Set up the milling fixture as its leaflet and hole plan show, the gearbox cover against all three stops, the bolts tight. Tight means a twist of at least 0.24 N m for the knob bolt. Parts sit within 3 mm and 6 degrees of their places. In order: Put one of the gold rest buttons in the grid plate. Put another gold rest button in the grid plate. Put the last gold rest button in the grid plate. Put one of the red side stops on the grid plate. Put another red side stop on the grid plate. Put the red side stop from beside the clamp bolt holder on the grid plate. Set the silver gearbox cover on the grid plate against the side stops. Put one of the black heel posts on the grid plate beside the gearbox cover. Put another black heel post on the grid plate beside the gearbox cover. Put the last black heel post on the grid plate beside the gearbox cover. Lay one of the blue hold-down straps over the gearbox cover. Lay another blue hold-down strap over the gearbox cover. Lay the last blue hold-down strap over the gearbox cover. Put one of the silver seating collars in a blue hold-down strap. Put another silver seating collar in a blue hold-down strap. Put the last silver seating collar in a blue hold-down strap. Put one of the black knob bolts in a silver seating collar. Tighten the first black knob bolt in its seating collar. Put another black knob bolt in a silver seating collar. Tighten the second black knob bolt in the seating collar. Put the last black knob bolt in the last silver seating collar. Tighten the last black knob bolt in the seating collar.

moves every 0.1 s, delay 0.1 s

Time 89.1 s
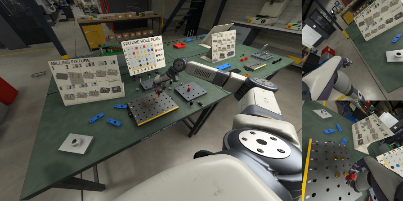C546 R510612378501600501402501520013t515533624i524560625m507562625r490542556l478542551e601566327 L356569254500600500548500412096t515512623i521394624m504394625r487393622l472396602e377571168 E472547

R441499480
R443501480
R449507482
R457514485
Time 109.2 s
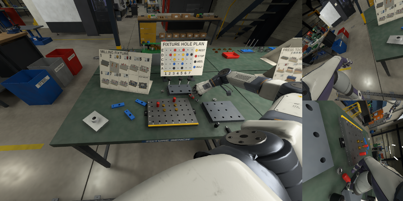C546 R578630389474587542415500448019t515523624i515570625m506543574r491541566l479539559e619557309 L356569254500600500548500412096t515512623i521394624m504394625r487393622l472396602e377571168 E472547

R499513503
R499505501
R500500500501500500500
hold
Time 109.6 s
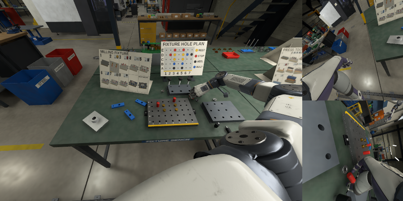C546 R578635390474587542415500447019t515523624i515570625m506543574r491541566l479539559e617561311 L356569254500600500548500412096t515512623i521394624m504394625r487393622l472396602e377571168 E472547

hold
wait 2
Rt500506500i500494500
Ri501490500
Rt500506500i500495500
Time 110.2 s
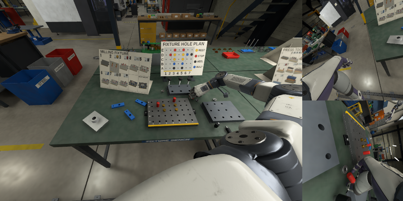C546 R578634390474587543415500447015t515526624i515568625m506543574r491541566l479539559e617561311 L356569254500600500548500412096t515512623i521394624m504394625r487393622l472396602e377571168 E472547

Rt500505500i501495500
Rt500504500i500497500
Rt500504500
Rt500505498i500494498m500500499
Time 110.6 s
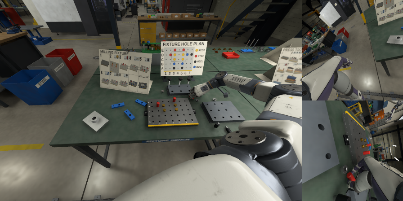C546 R578634390474587543415500447008t515530625i516563626m506543574r491541566l479539559e617561311 L356569254500600500548500412096t515512623i521394624m504394625r487393622l472396602e377571168 E472547

Rt501511496i502488496m500500497r500500497l500500497
Rt500507497i501492497l501500497
Rt500506498i501494498m500500497
Rm500500497r499500497l501501498
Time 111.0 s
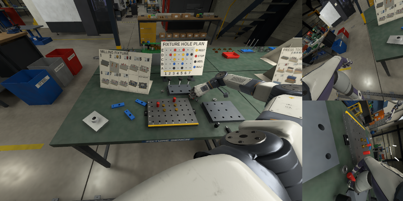C546 R578635390474587543415500447006t515531624i516561625m506544572r491541563l479539557e617561311 L356569254500600500548500412096t515512623i521394624m504394625r487393622l472396602e377571168 E472547

Rt501507498m500500497l500500498
Rm500500497r500500497l500500498
R500497499m500500497r500501497l500500498
R501494499
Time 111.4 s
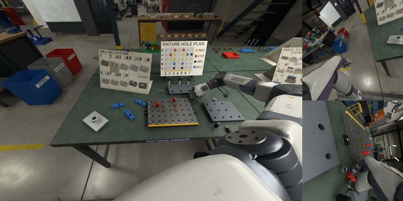C546 R578635390474587543415500447007t515531624i516561625m506544569r490540561l479540555e617561311 L356569254500600500548500412096t515512623i521394624m504394625r487393622l472396602e377571168 E472547

R501491498m500500497r500501498l500501498
R501491498
R500494498m500501497r500501498
hold
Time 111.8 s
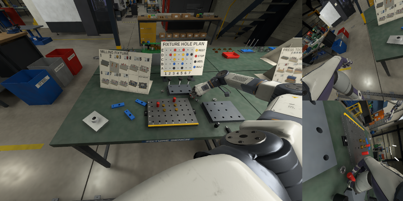C546 R578632389474587543415500447007t515531624i516561625m507544565r490541558l478541553e618560310 L356569254500600500548500412096t515512623i521394624m504394625r487393622l472396602e377571168 E472547

hold
hold
R502486497
R504471493499500500500
R504453490498501499500
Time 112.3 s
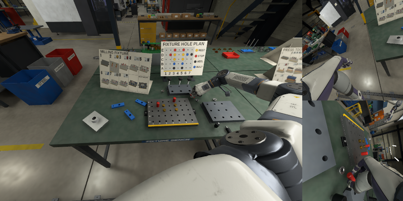C546 R578630389474587542415500447007t515531624i516561625m507545564r490542557l478541552e619558309 L356569254500600500548500412096t515512623i521394624m504394625r487393622l472396602e377571168 E472547

R500448487495503499500
R491457489491506497500
R482474493486509495500
R475490497483511494500
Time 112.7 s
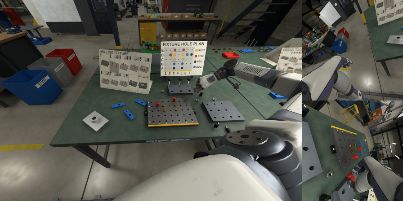C546 R579613385477590538413499451007t515531624i516561625m507545564r490542557l478541552e622550305 L356569254500600500548500412096t515512623i521394624m504394625r487393622l472396602e377571169 E472547

R473497499482512493500
R474499499483512493500
R474499498483512494500
R474499498483511494500e487513519
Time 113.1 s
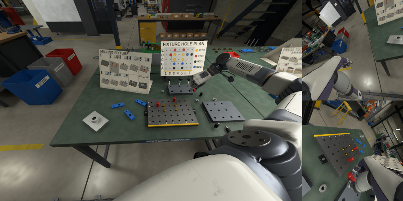C546 R568610382492598517406498467007t515531624i516561625m507545564r490542557l478541552e618556310 L356569254500600500548500412096t515512623i521394624m504394625r487393622l472396602e377571168 E472547

R474500499483511494500e484513520
R475499500483511496500
R475501499482512497500
R476500499482512499500
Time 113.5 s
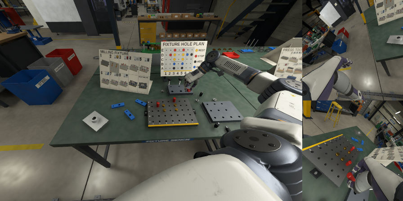C546 R560610381500600498402499479007t515531624i516561625m507545564r490542557l478541552e614560316 L356570254500600500548500412096t515512623i521394624m504394625r487393622l472396602e377572168 E472547

R475500499481512499500
R475501498481512500500
R475501499482512500500
R476501499482511500500
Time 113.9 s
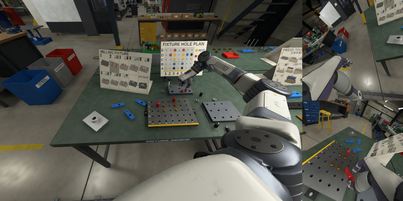C546 R551610379499596474400498495007t515531624i516561625m507545564r490542557l478541552e607565323 L356570254500600500548500412096t515512623i521394624m504394625r487393622l472396602e377572168 E472547

R476501499482511500500
R477501498482511501500
R477502498482512502500
R477502498482512504500
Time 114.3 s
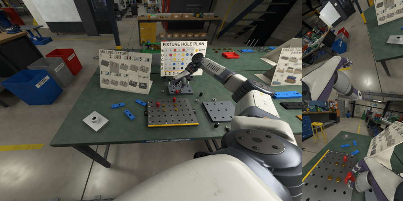C546 R541610378494587452401499511007t515531624i516561625m507545564r490542557l478541552e600569327 L356570254500600500548500412096t515512623i521394624m504394625r487393622l472396602e377572168 E472547

R477502498483511505500
R478502498483511506500
R478502498483512506500
R477502497482512506500e496508500
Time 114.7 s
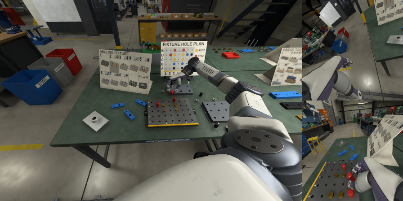C546 R531611376479571433404498528007t515531624i516561625m507545564r490542557l478541552e596574329 L356570254500600500548500412096t515512623i521394624m504394625r487393622l472396602e377572168 E472547

R478504497483511505500t500506499i501493498l500501499
R480516497485510505500
R485527498489508504500
R491531499493505502500
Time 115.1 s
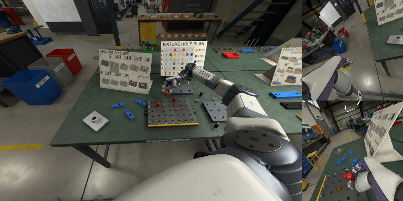C546 R522613375465554424409499542007t515531624i516561625m507545564r490542556l478542551e593579329 L356569254500600500548500412096t515512623i521394624m504394625r487393622l472396602e377571168 E472547

R496525500
R499514500499501500500
R500506499
hold
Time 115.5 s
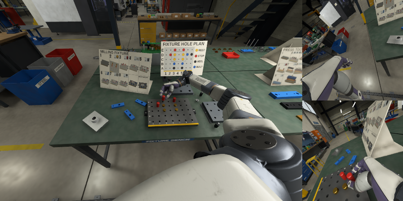C546 R521621374462550422410500544007t515531624i516561625m507545564r490542556l478542551e591582329 L356569254500600500548500412096t515512623i521394624m504394625r487393622l472396602e377571168 E472547

hold
hold
R499500501501500500500
R498501501502500499500
hold
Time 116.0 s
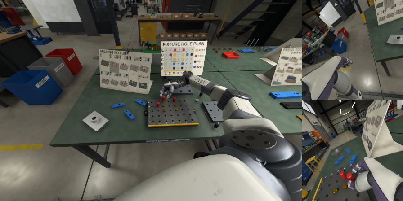C546 R521622374461550423411500545007t515531624i516561625m507545564r490542556l478542551e591582329 L356569254500600500548500412096t515512623i521394624m504394625r487393622l472396602e377571168 E472547

R500502500
R501504500
R500507500
R500509500
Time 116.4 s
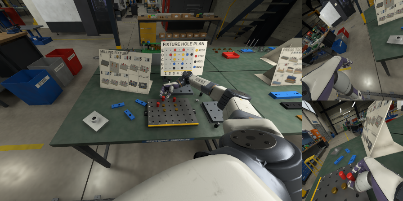C546 R520623374462552423411500545007t515531624i516561625m507545564r490542556l478542551e591583329 L356569254500600500548500412096t515512623i521394624m504394625r487393622l472396602e377571168 E472547

R500510500
R500507500
hold
hold
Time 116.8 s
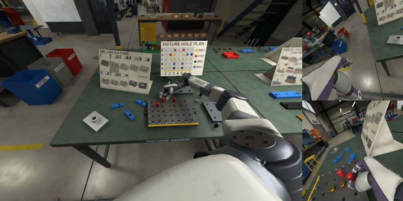C546 R520626374462551423411500545007t515531624i516561625m507545564r490542556l478542551e590584329 L356569254500600500548500412096t515512623i521394624m504394625r487393622l472396602e377571168 E472547

hold
R500500500t501503499i501497499
Rt501500500i500499500
Rt500498500i500502500
